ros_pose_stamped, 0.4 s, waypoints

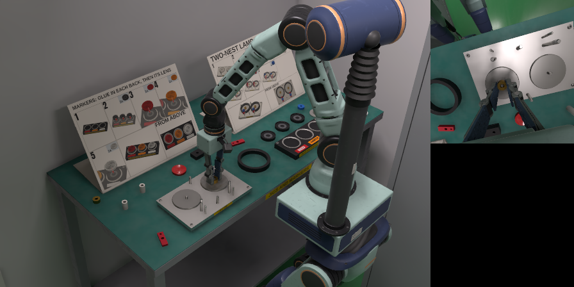R 353 171 927, 0 0 -100, -1 100 0, 22. Base. Camera -610 1094 2055, 58 -56 -60, -69 -72 1
pose: {position: {x: 0.3527, y: 0.1712, z: 0.9271}, orientation: {x: 0.005, y: -1.000, z: 0.001, w: 0.000}}
gripper: {position: 0.0220}
base: {forward: 0.0000, left: 0.0000, turn_left: 0.000}

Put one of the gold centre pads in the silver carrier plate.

pose: {position: {x: 0.3527, y: 0.1713, z: 0.9262}, orientation: {x: 0.000, y: -1.000, z: 0.000, w: -0.001}}
gripper: {position: 0.0362}
base: {forward: -0.0005, left: 0.0004, turn_left: 0.000}
